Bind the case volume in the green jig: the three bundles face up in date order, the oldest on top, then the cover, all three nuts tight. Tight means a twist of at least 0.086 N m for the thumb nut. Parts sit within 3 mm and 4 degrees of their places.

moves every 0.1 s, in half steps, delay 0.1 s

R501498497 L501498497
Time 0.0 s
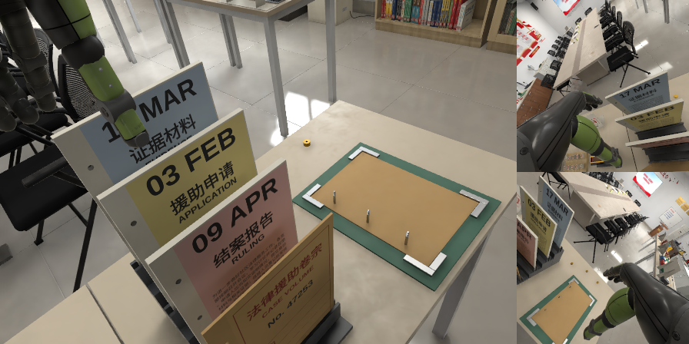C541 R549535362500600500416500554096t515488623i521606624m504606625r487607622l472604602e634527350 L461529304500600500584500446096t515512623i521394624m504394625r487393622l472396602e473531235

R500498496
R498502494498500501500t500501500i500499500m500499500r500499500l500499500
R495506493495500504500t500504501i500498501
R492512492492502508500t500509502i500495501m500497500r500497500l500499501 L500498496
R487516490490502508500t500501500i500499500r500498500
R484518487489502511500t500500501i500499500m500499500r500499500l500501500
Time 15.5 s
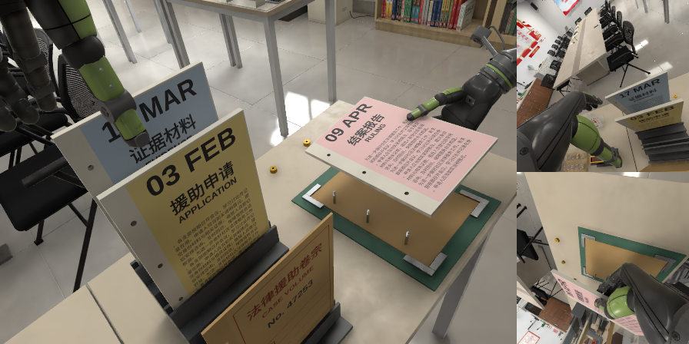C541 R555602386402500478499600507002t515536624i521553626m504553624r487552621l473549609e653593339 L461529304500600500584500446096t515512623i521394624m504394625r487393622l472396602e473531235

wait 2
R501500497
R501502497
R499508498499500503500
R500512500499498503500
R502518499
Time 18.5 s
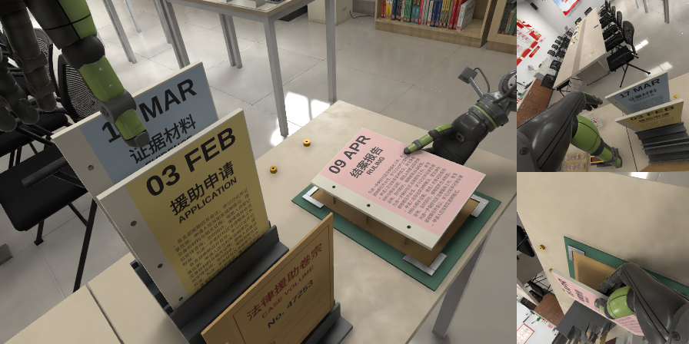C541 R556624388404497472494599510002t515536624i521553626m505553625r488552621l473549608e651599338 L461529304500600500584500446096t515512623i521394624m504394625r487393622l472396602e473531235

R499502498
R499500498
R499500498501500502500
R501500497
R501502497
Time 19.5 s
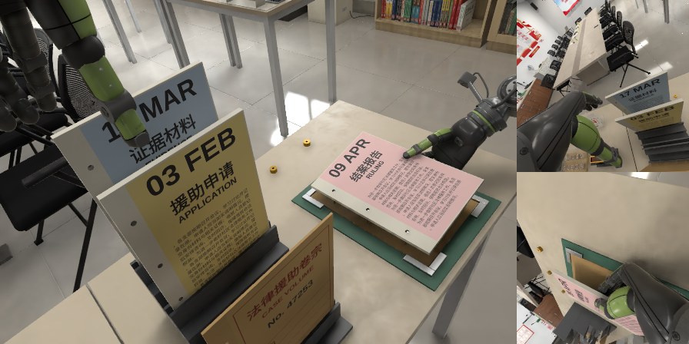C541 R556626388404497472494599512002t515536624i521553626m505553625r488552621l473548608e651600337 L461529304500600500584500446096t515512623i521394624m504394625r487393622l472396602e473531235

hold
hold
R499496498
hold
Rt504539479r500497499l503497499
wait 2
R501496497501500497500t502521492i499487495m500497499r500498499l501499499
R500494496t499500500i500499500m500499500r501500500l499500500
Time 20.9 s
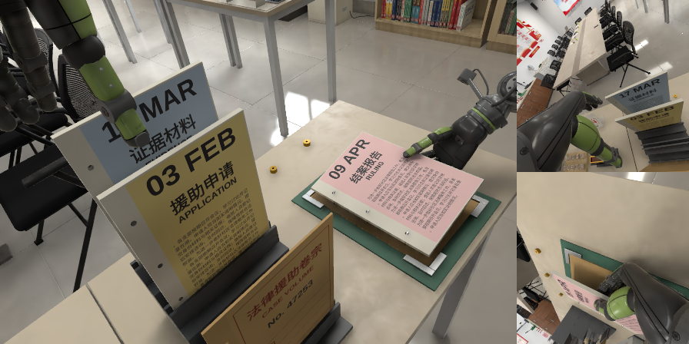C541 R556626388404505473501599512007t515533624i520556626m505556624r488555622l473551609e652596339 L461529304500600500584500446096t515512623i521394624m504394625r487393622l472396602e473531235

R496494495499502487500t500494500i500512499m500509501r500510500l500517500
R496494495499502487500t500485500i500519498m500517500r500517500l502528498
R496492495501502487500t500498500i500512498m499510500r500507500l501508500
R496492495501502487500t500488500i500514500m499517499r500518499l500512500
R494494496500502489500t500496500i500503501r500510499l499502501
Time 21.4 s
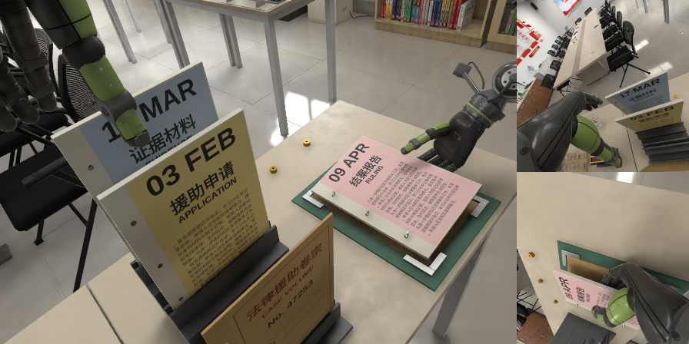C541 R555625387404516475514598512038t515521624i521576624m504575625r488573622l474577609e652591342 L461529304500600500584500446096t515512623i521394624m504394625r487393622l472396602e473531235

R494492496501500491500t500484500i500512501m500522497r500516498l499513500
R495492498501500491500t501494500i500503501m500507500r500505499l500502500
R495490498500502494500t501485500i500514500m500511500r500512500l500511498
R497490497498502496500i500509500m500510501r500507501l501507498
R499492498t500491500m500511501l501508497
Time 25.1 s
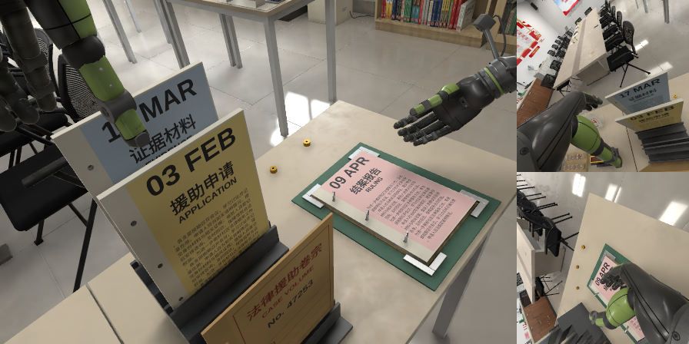C541 R553602392407507464483580557056t515513625i521583626m504584625r488584621l473586609e650599338 L461529304500600500584500446096t515512623i521394624m504394625r487393622l472396602e472531235

R451450481527488519500t500508500i500496500m500498500
R449452480527488519500t500499500m500495500r500496500l500496500e483502518
R446452479527488519500t500506500i500497500m500499500l500497500
R443452476527490519500t501513498i500493499m500496499r500496500l500496500
R438452476527490519500t500502500i500498500m500499500
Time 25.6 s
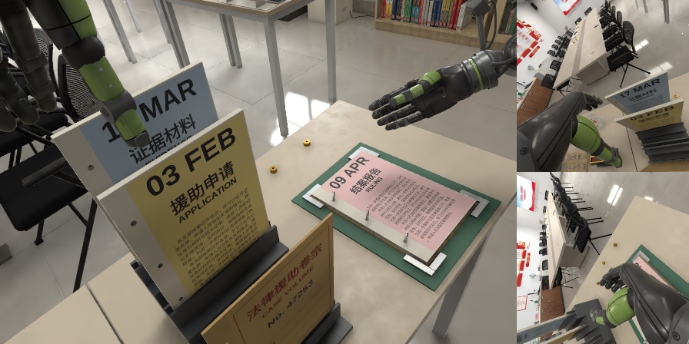C541 R541591388410501456466561571047t515517624i520579626m504580625r488580621l473581609e647600342 L461529304500600500584500446096t515512623i521394624m504394625r487393622l472396602e473531235

R435452473527488519500t500507499i500494500m500495500r500497500l500497500
R436454470525488520500t499493501i501500500
R434458466525490520500t500497500i501499500m500496500r500497500l500497500
R430462466527490519500
R427462465527490519500t500499500m500501500r500497500l500498500
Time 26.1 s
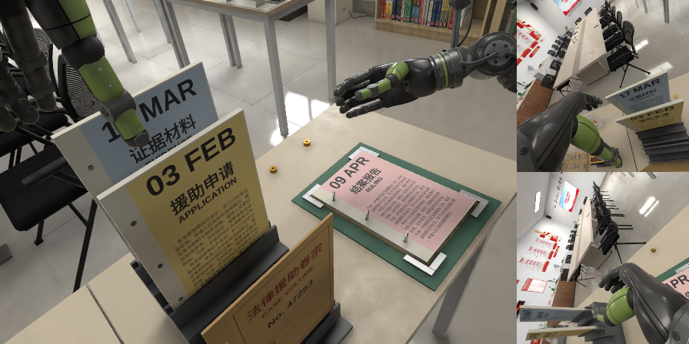C541 R522578379416498445448532579038t515521624i521574625m504575625r488575621l473577609e637598352 L461529304500600500584500446096t515512623i521394624m504394625r487393622l472396602e473531235

R428464462527490519500t500505500i500497500m500499500
R428466461527490519500t500499500i499500500m500500501l500499500
R425470460525490518500t500506499i499496499m500497499
R424474458521492515500t500499500i499500500m500498500
R425478455519494514500i501500500
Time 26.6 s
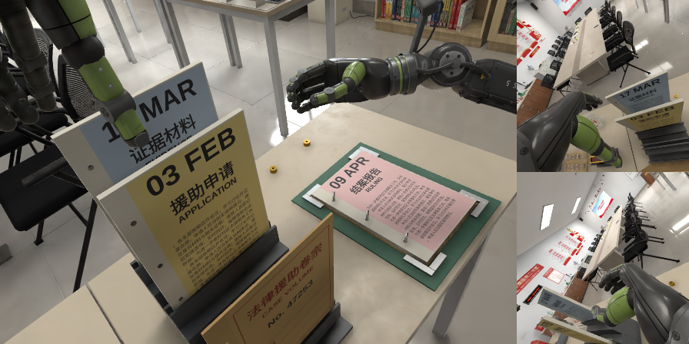C541 R502569369423499437437503577034t515523624i521572625m504573625r488573621l473576609e620599360 L461529304500600500584500446096t515512623i521394624m504394625r487393622l472396602e473531235

R429478454515494511500t500497501i501501501
R433480452512494508500
R438484454509496507500
R444488458507498506500
R448490459
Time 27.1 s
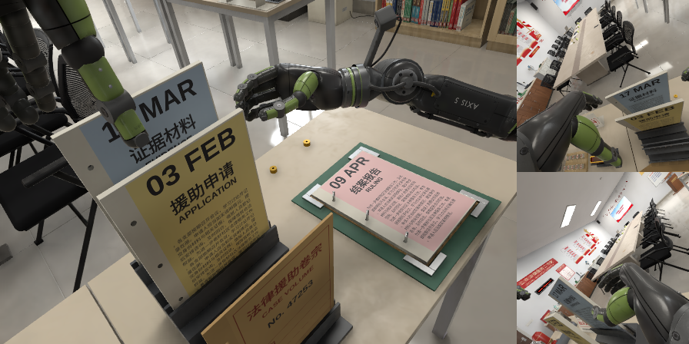C541 R484565358426500433433487573036t515521625i521572626m504572625r488573621l473575609e602603362 L461529304500600500584500446096t515512623i521394624m504394625r487393622l472396602e473531235

R455492460503500501500
R461494464
R467496468
R472496473
R478496479
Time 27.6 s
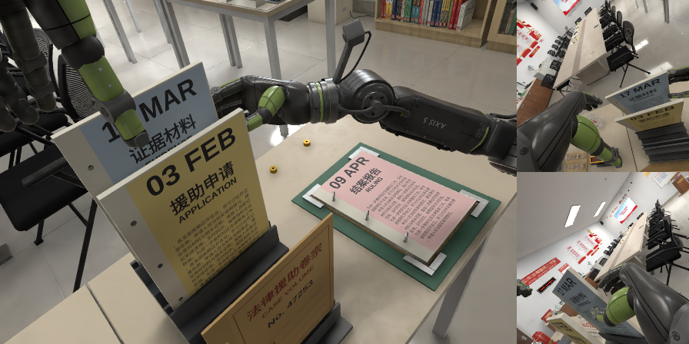C541 R474564349426500432433485573036t515521625i521572626m504572625r488573621l473575609e592605361 L461529304500600500584500446096t515512623i521394624m504394625r487393622l472396602e473531235

R484496483t500505500i500495500m500495500r500496500l500496500
R490498487t501510498i499493498m500497499r500495500l500494500
R494498492t500504500i500496500m500496500r500496500l500496500
R498498494t501512497i499493498m500497499l500498500
Rt499498501i500501501m500499501
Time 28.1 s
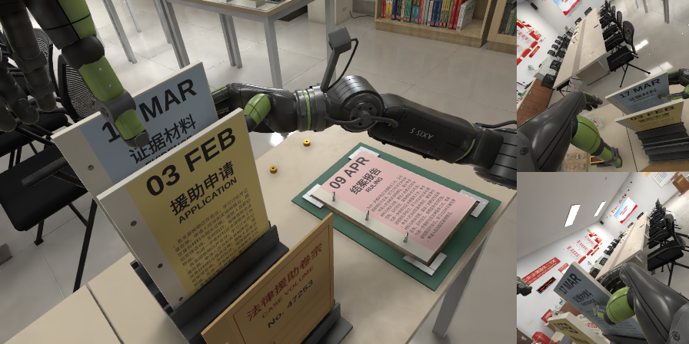C541 R469564346426500432433486573025t516528624i521567625m504568625r488568621l473571609e586607359 L461529304500600500584500446096t515512623i521394624m504394625r487393622l472396602e473531235

Rt500508498i500496499m500498499
Rt499499502i500498501m500496501r500496500l499495500
Rt500502501i500496500
Ri500497500m500496500r500496500l500495500
Rt500504500i500495500m500494500r500496500l500494500
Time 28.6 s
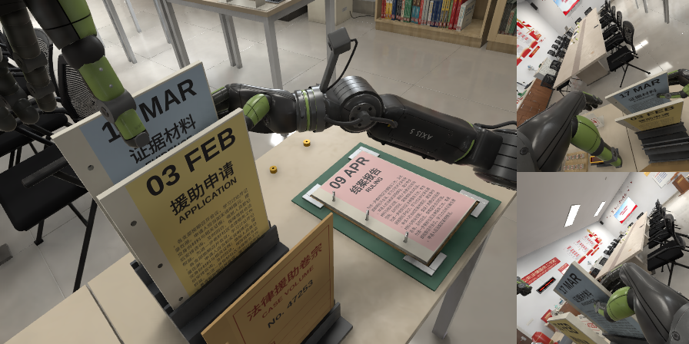C541 R469564346426500432433486573016t515532624i521562625m504564626r488565621l472566609e586607359 L461529304500600500584500446096t515512623i521394624m504394625r487393622l472396602e473531235

Rt500505500r500496500l500494500
Ri500496500m500495500r500496500l500494500
Rt500505500i500495500m500494500r500496500l500494500
Rt500499500i500499500r500496500l500494500
Rm500495500r500496500l500495500
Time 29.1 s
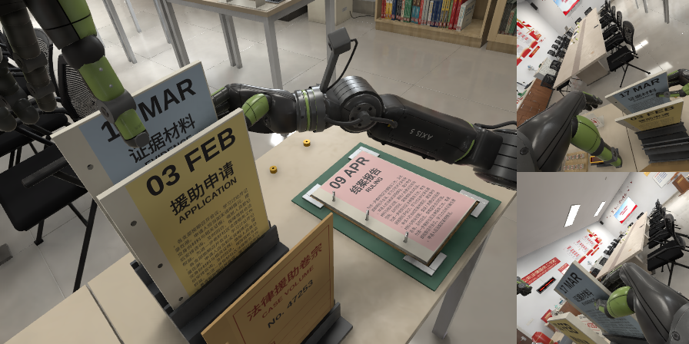C541 R469564346426500432433486573005t515536625i521557626m504556626r488559621l472557609e586607359 L461529304500600500584500446096t515512623i521394624m504394625r487393622l472396602e473531235

Rt500510497i500495498m500498499r500491500l500495500
Rt502527490i499486495m500495497
Rt505539480i499480491m501492495
Rt506541477i498477489m501489494r501494497
Ri500476489r501493497
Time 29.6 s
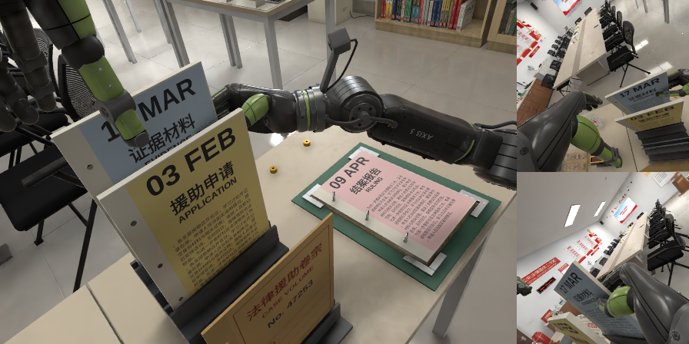C541 R469564346426500432433486573001t515539624i518556625m504555626r487552622l472551610e586607359 L461529304500600500584500446096t515512623i521394624m504394625r487393622l472396602e473531235

Rt505538478
Rr501494497
Ri499476488
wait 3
R500494496
hold
hold
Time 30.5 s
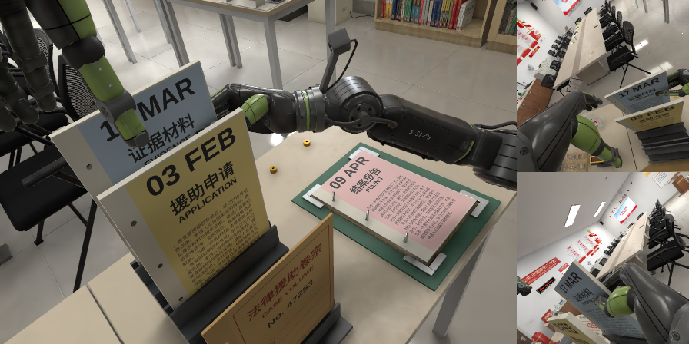C541 R469563346426500432433485573001t516539624i520556626m504554625r488552622l472551610e586608359 L461529304500600500584500446096t515512623i521394624m504394625r487393622l472396602e473531235

R503496497
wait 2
R501492497
R501484497t503538478m501489494
R501476497
R501470497
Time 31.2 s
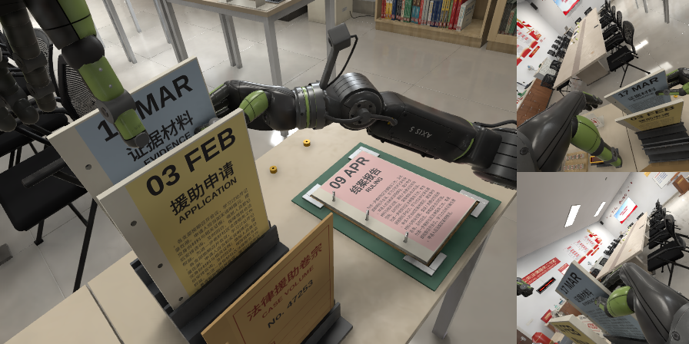C541 R469561346426500432433485573001t516539624i520556626m505554625r488551621l472551610e585607360 L461529304500600500584500446096t515512623i521394624m504394625r487393622l472396602e473531235

R501466497
R503462497
R506462498
R507466501498500501500
R511472506
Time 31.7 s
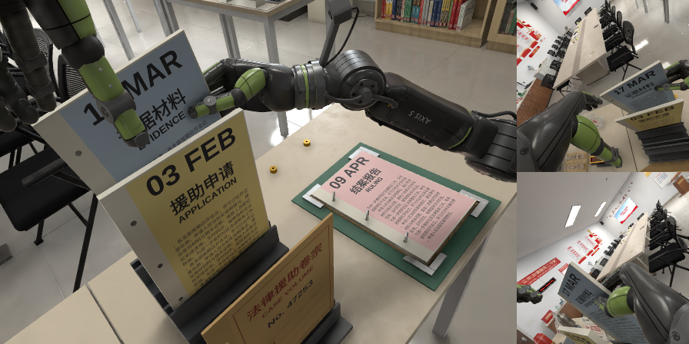C541 R470553346426501432433485573001t516539624i520556626m505554625r488551621l472551610e583603361 L461529304500600500584500446096t515512623i521394624m504394625r487393622l472396602e473531235

R514480507
R516488508
R518492512
R521494515
R525496518
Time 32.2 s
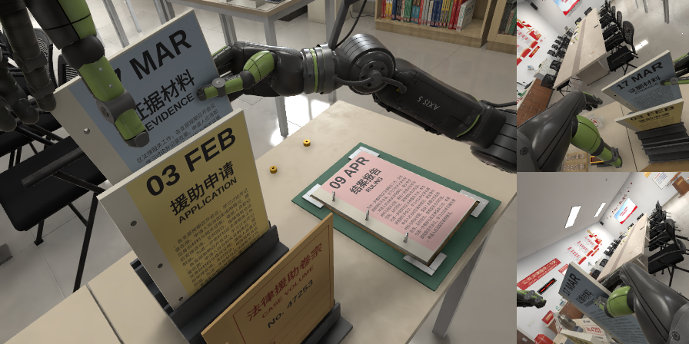C541 R474550350426500433433486573001t516539624i520556626m505554625r488551621l472551610e587600363 L461529304500600500584500446096t515512623i521394624m504394625r487393622l472396602e473531235

R527498519
R528496521
R530496525
R533496528
R533496528
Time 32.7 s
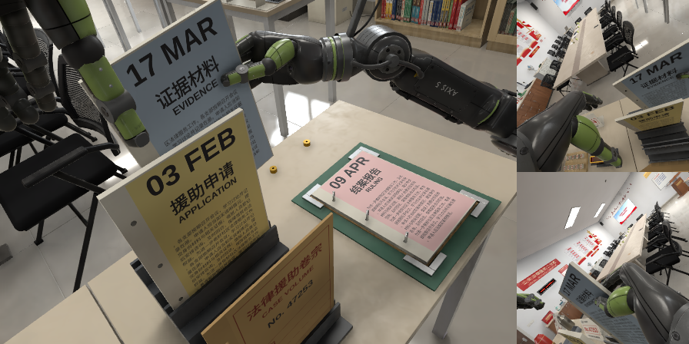C541 R482551357426500433433486573001t516539624i520556626m505554625r488551621l472551610e596598365 L461529304500600500584500446096t515512623i521394624m504394625r487393622l472396602e473531235

R535496527
R534498525t502538479i499476488m500490495r500496498
R534498525
R533496528
R533496528
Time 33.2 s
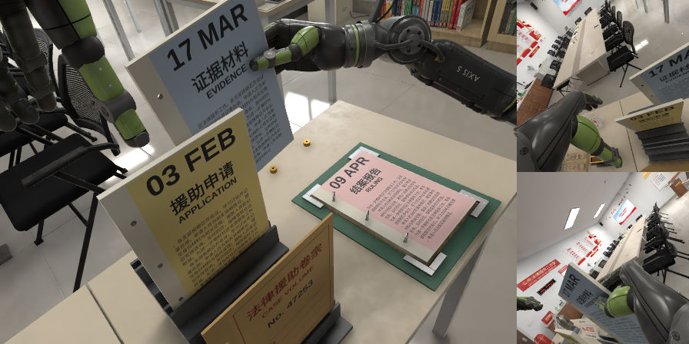C541 R491551365426500433433486573001t516539624i521556626m504554625r487551621l472551610e604597365 L461529304500600500584500446096t515512623i521394624m504394625r487393622l472396602e473531235

R535496527
R537496526
R537494528
R536494529
R535496527
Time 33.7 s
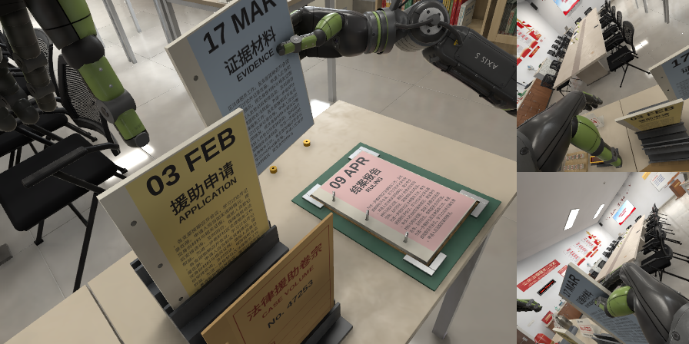C541 R500550374426500433433486573001t516539624i521556626m504554625r487551621l472551610e610598363 L461529304500600500584500446096t515512623i521394624m504394625r487393622l472396602e473531235

R534496525
R533496528
R533496528
R535496527497500499500
R536498524494500496500
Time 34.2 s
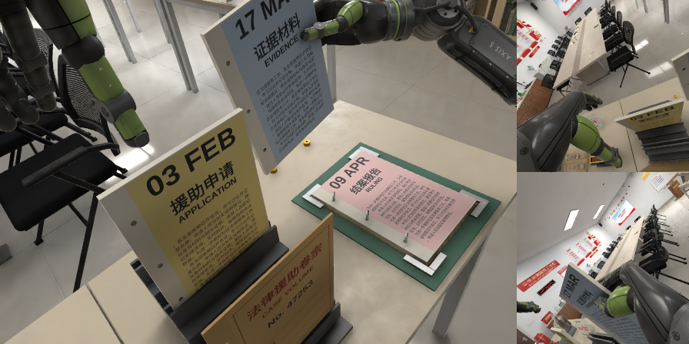C541 R510550382426500433433487573001t516539624i521556626m504554625r487551621l472551610e614598362 L461529304500600500584500446096t515512623i521394624m504394625r487393622l472396602e473531235

R535500522491500493500
R537506522487498488500
R541512522483498485500
R543520519480500482500
R542526517476500479500
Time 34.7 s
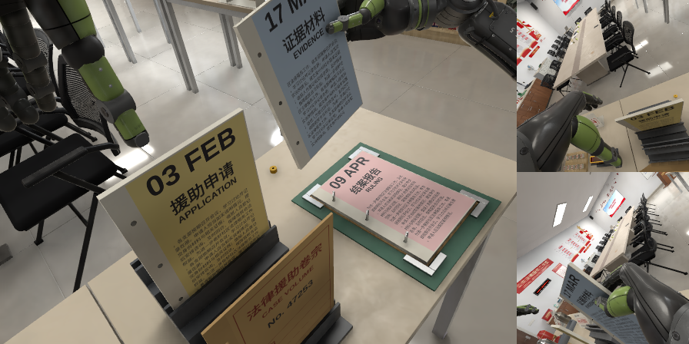C541 R520554389426500432432505574001t516539624i521556626m504554625r487551621l472551610e622595361 L461529304500600500584500446096t515512623i521394624m504394625r487393622l472396602e473531235

R544528517473500476500
R545532516472500475500
R545538514472500473500
R542540513470498474500
R537542511470498475500t501538479i498475487r501495498
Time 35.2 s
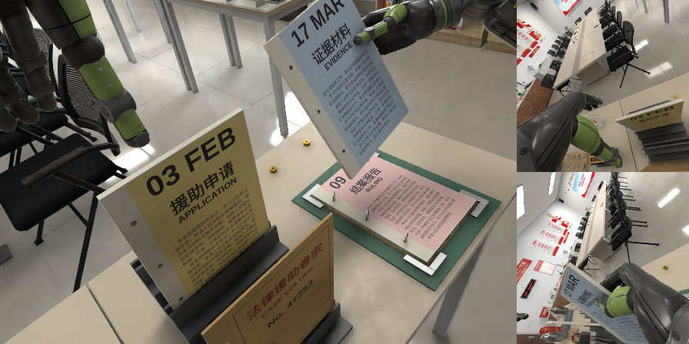C541 R532564394426500432438539568001t516538624i521556626m504554625r487552621l472551609e630590359 L461529304500600500584500446096t515512623i521394624m504394625r487393622l472396602e473531235

R534544510472500475500
R535548505472500473500
R533550502472498473500
R530550499472498475500
R525550498472500473500
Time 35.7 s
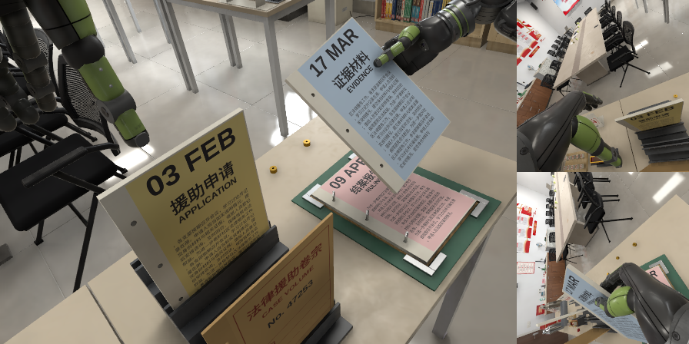C541 R541578396427500432451569553001t515538624i520555625m504554625r487552621l472551609e634587358 L461529304500600500584500446096t515512623i521394624m504394625r487393622l472396602e472531235

R522550495470500474500
R521548493470500474500
R520546490472500473500
R516544487472498475500
R514542486472498475500
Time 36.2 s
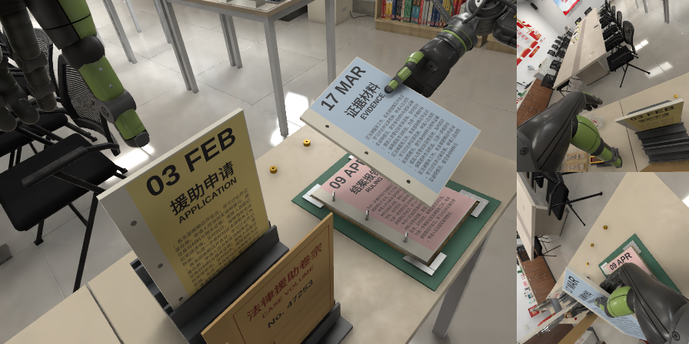C541 R546592395427500432471590532001t515538624i520555625m504554625r487552621l472551609e635583359 L461529304500600500584500446096t515512623i521394624m504394625r487393622l472396602e472531235

R510538487472500475500
R510534487473500476500
R508532488477500481500
R509526490482500483500
R510520492486500486500
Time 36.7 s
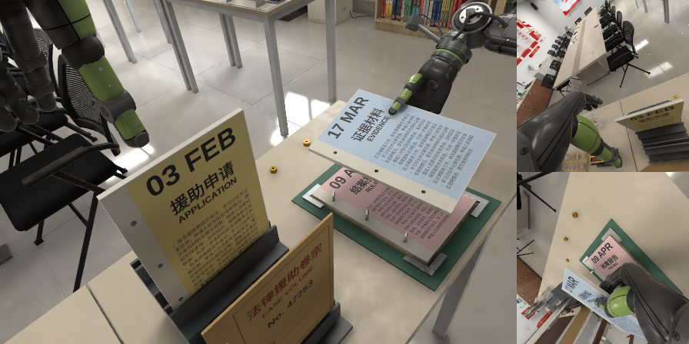C541 R548602393427499432488599512001t515538624i520555625m504554625r487552622l472551609e634579361 L461529304500600500584500446096t515512623i521394624m504394625r487393622l472396602e472531235

R508514492489500489500
R506510493493500494500m501491496r502493497
R504504494497500497500
hold
hold
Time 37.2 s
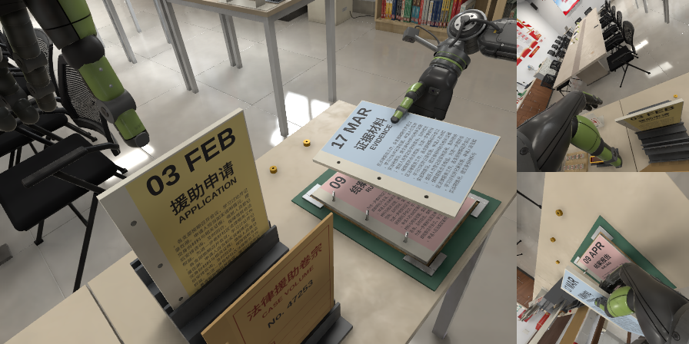C541 R549606392426500432495600506001t515538624i520555625m505554625r488553622l472551610e633578361 L461529304500600500584500446096t515512623i521394624m504394625r487393622l472396602e472531235

hold
R500496496498500501500
hold
hold
hold
R501498497
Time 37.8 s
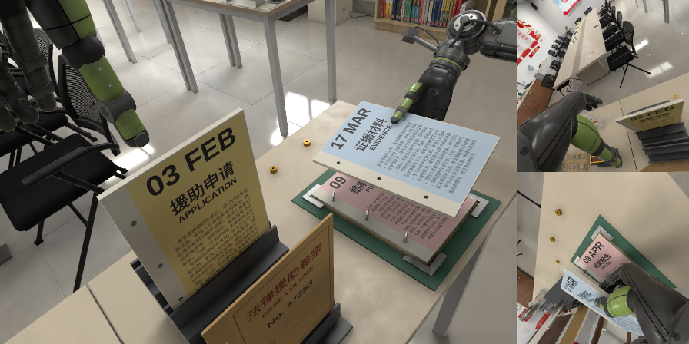C541 R549606392427500432495600505001t515538624i520555625m505554625r488553622l472551610e632578361 L461529304500600500584500446096t515512623i521394624m504394625r487393622l472396602e472531235

R501500497
R500506496500502500500
R500512496
R502516495500504500500
R501520493500504500500
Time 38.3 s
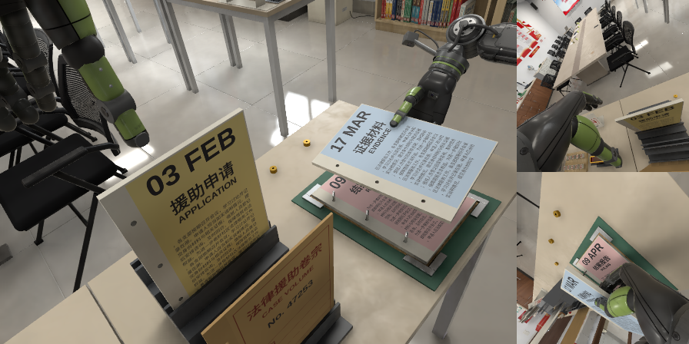C541 R549609392425500433495600506001t515538624i520555625m505554625r488553622l472551610e633579361 L461529304500600500584500446096t515512623i521394624m504394625r487393622l472396602e472531235

R501524493499504498500e507498495
R502524495499504498500
R500524496500506500500
R500524494500506500500
R501522493500504500500
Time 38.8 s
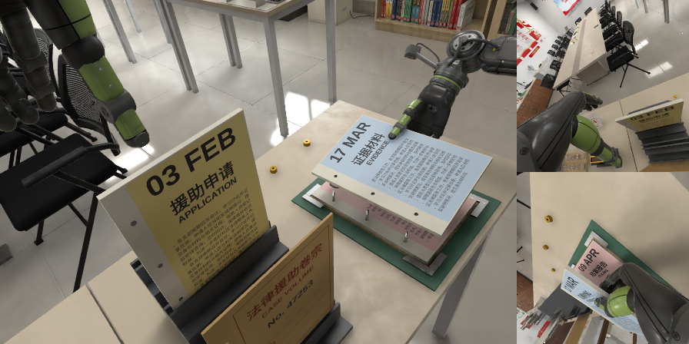C541 R549616392422502437497600507001t515538624i520555625m505554625r488553622l472551610e635580360 L461529304500600500584500446096t515512623i521394624m504394625r487393622l472396602e472531234

R502520495500504500500t504539478i499477488
R500516496
R498512496502502499500
R498508496502502499500
R502504495
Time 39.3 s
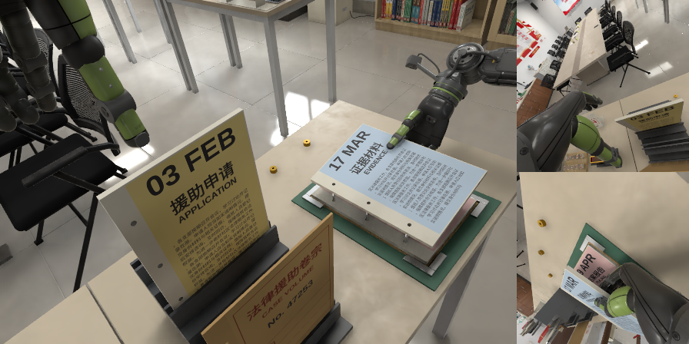C541 R548622391421503439497600508001t515538624i521555625m505554625r488553622l472551610e635582359 L461529304500600500584500446096t515512623i521394624m504394625r487393622l472396602e472531234

R500498496498502501500
R500496496
hold
hold
hold
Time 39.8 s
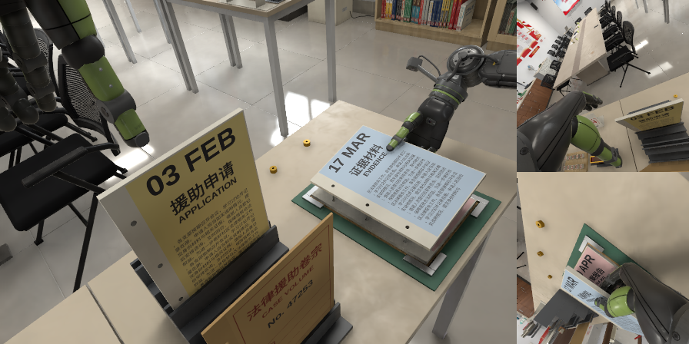C541 R548622391420503439497600508001t515538624i521555625m505554625r488553622l472551610e635582359 L461529304500600500584500446096t515512623i521394624m504394625r487393622l472396602e472531234

R501498497
R501500497497498499500
R501502497
R501502497
R501502497
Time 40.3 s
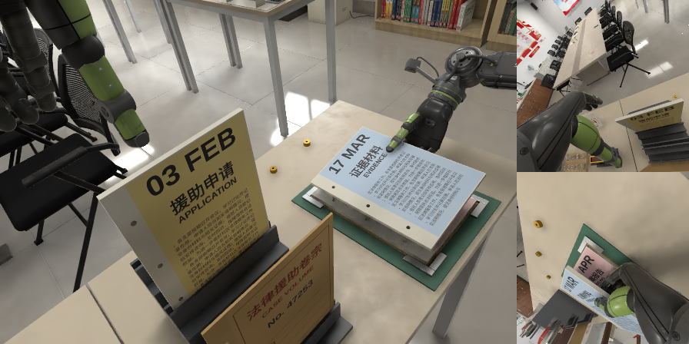C541 R548623391421503439498600507001t515538624i521555625m505554625r488553622l472551610e634583359 L461529304500600500584500446096t515512623i521394624m504394625r487393622l472396602e472531235

R501502497
R500502496
R500500496500500500500
R498500496t504539479m499491496r500492496
R499502498
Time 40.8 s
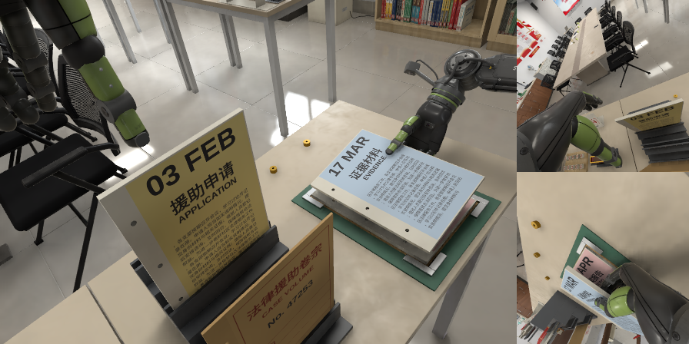C541 R548625391421503439498600508001t515538624i521555625m505554625r488553622l472551610e634584359 L461529304500600500584500446096t515512623i521394624m504394625r487393622l472396602e472531235

R501502497
R500502496500500500500
Rm501493497r502492496
hold
hold
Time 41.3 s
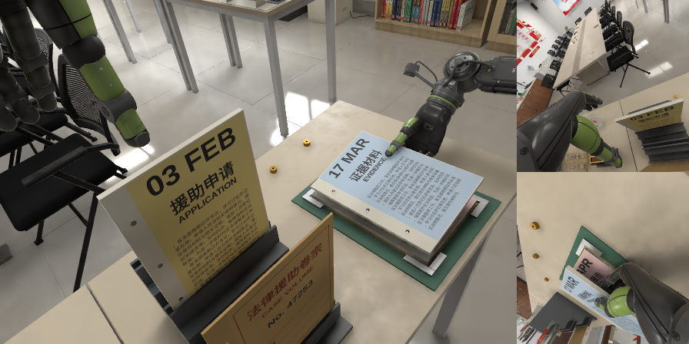C541 R548626392421503439498600508001t515538625i521555625m503554625r488553622l472551610e634585359 L461529304500600500584500446096t515512623i521394624m504394625r487393622l472396602e472531235

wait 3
R501494497501500497500t502521491i500488495m501496498r501496498
R503492497t501500500i500499500m500499500r500499500
R502488495502500495500t500498500i500502500m500502500r500502500l500502500
R500488496501502493500t499500500i499501500m500501500r500501500l500501500
R500488496503502492500t499499500i499503500m500503500r500503500l500503500
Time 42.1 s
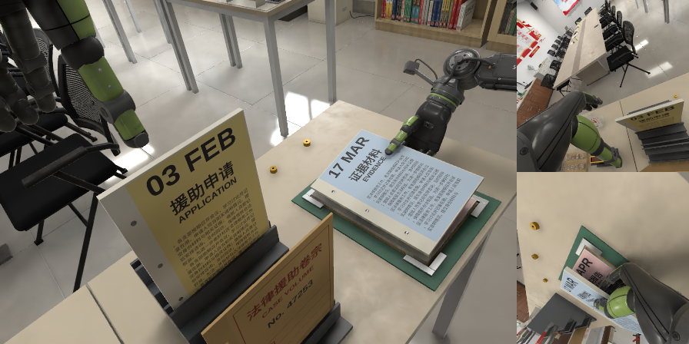C541 R548625391421507439502600510006t515535625i521557625m503556625r488555622l472553610e634582359 L461529304500600500584500446096t515512623i521394624m504394625r487393622l472396602e472531234

R502490495503500492500t500500499i500500499m500500499r500500499l500501500
R500490494504500490500t500488500i500514500m500514500r500515500l500521500
R498492494506502489500t500495500i500508500m500508500r500510500l501515499
R498494494506502489500t500486500i500521499m501515499r500516499l500522498
R497494493504502490500t500497500i500510499r500510498l501505499
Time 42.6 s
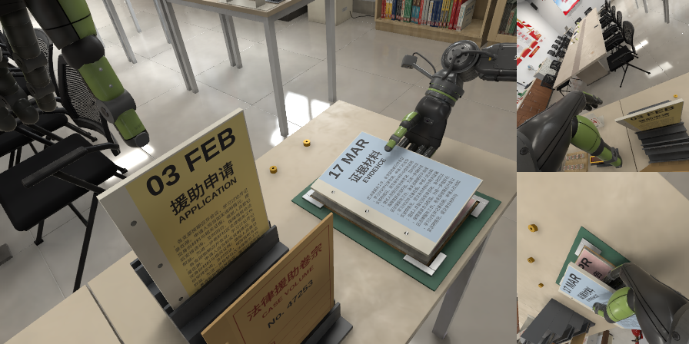C541 R548624391421517441511598514027t515527625i520570625m504569625r488569622l473571609e635576360 L461529304500600500584500446096t515512623i521394624m504394625r487393622l472396602e472531234

R498492494504502490500t500486500i501518499m501519498r501518497l500513500
R498492494504500490500t500495500i500501501m501510499r501511498l500502501
R496492495504500490500t500484500i500509501m501519498r501518498l499514500
R495490493503502492500t500493500i500500501m500503501r500502501l500504500
R495488493502502495500t500483499i500513500m499509501r499507502l499516496
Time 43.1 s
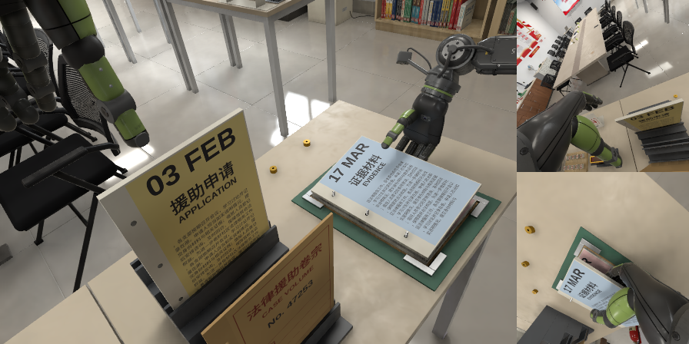C541 R547623391423526442519597517059t515513625i521584626m505590624r488590619l472587609e634573361 L461529304500600500584500446096t515512623i521394624m504394625r487393622l472396602e472531235

R495488493501500497500m499503502r499503502l501511495
Rr499505501l501510496
hold
R500494496r500501500l501501499
hold
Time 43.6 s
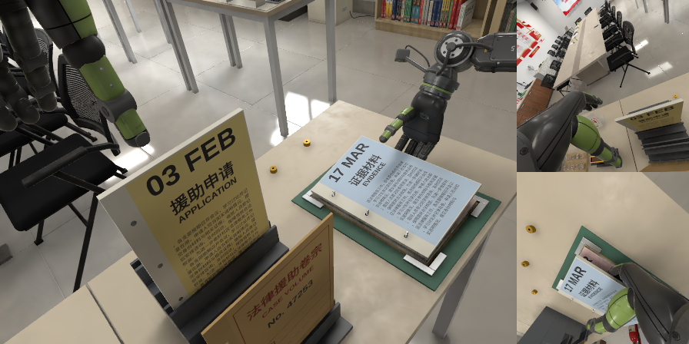C541 R546622390423527442521596518080t515499624i521595626m504595626r487594621l473601604e634572361 L461529304500600500584500446096t515512623i521394624m504394625r487393622l472396602e472531234

Rl501497501
Rl500497502
Rl500496502
R504498498l500495502
R506498500l500494502
R510496504l500495502e502502499
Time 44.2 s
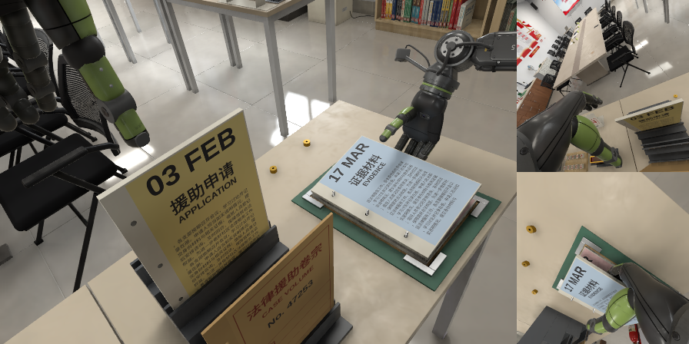C541 R546622390423527442521596518080t515499624i521595626m504595626r487594621l473597606e634571361 L461529304500600500584500446096t515512623i521394624m504394625r487393622l472396602e472531235

R515496509e503508497
R519498509l500495502e503514497
R520496511
R522500512l501494502
R521494515l501494502
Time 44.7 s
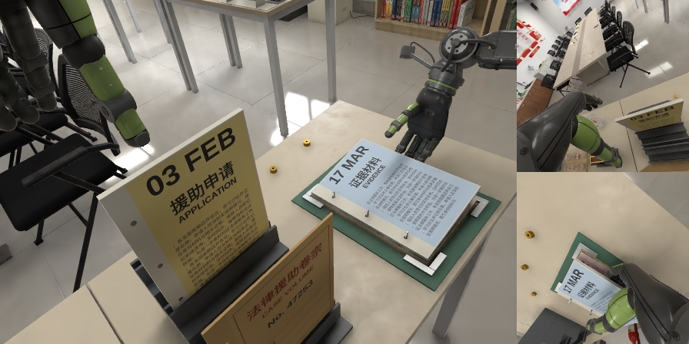C541 R550622394423527442521596518080t515499624i521595626m504595626r487594621l473592608e635573361 L461529304500600500584500446096t515512623i521394624m504394625r487393622l472396602e472531235

R521496513l501494502
R518496512i500499500l500502500
R515496511m500499500l499506498
R512494508l499508498
R510496504l499505498
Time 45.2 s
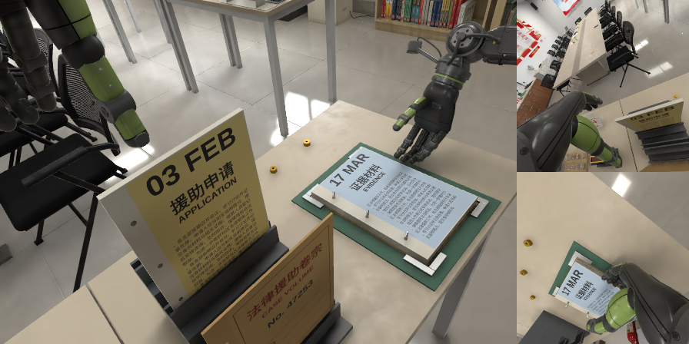C541 R555622398423527442521596518080t515499624i521594625m504595626r487595621l473591609e634573361 L461529304500600500584500446096t515512623i521394624m504394625r487393622l472396602e472531234

R507498501
hold
hold
R500496496503500501500e502508499
R501494497503500503500t501502501r500499500l500499500
